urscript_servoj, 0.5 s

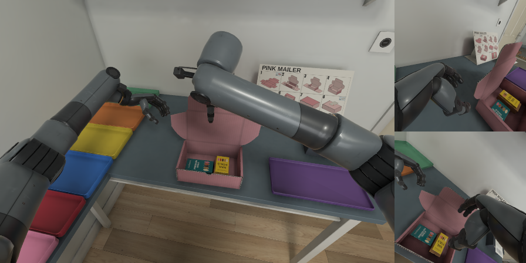R joints 75 30 -56 99 47 -96 73, 611 38 1072, -3 0 -100, 100 -2 -3, 68, tips 17 4 123, 27 88 125, 6 89 125, -13 40 67. L joints 55 45 -28 50 105 -70 -8, 712 248 951, -25 -65 -72, -94 35 1, 50, tips 17 -14 123, 27 -80 125, 6 -80 125, -16 -81 121. Torso joints 639. Base. Head 9 41. Camera 134 13 1401, 74 11 -66, 15 -99 0
servoj([1.3027, 0.5304, -0.9717, 1.7208, 0.8117, -1.6842, 1.2748]) # right
rq_move(75) # right
set_thumb([0.017, 0.004, 0.123]) # right
set_index([0.027, 0.088, 0.125]) # right
set_middle([0.006, 0.089, 0.125]) # right
set_ring([-0.013, 0.040, 0.067]) # right
servoj([0.9585, 0.7849, -0.4892, 0.8704, 1.8305, -1.2301, -0.1330]) # left
rq_move(122) # left
set_thumb([0.017, -0.014, 0.123]) # left
set_index([0.027, -0.080, 0.125]) # left
set_middle([0.006, -0.080, 0.125]) # left
set_ring([-0.016, -0.081, 0.121]) # left
set_torso([0.639])
set_base([0.000, 0.000, 0.0000])
set_head([0.1503, 0.7204])

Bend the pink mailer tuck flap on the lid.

servoj([1.3995, 0.4886, -0.9392, 1.4908, 0.8909, -1.6476, 1.1354]) # right
rq_move(76) # right
set_thumb([0.017, 0.005, 0.123]) # right
set_index([0.027, 0.089, 0.125]) # right
servoj([1.0286, 0.6864, -0.4549, 0.6595, 1.8389, -1.1464, -0.0198]) # left
rq_move(124) # left
set_ring([-0.016, -0.080, 0.121]) # left
set_base([0.000, 0.000, -0.0001])
set_head([0.1514, 0.7205])
